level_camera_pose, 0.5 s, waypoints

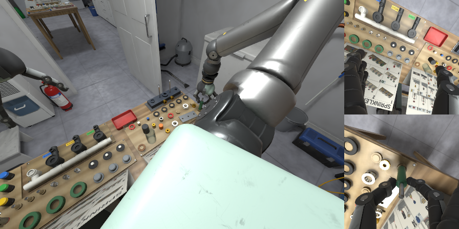R 178 542 522, 0 100 0, 92 0 -39, 16, tips 0 -18 146, 23 103 129, 0 16 148, -23 103 129. L -388 260 251, 0 100 0, 54 0 84, 126, tips 0 76 145, 23 -74 147, 0 -74 147, -23 -74 147. Camera 623, 0 79 62, 100 0 0
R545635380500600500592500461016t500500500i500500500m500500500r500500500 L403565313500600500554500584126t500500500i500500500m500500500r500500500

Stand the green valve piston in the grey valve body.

R544631381500600500592500461000t500512495i500489510m500482492r500489510
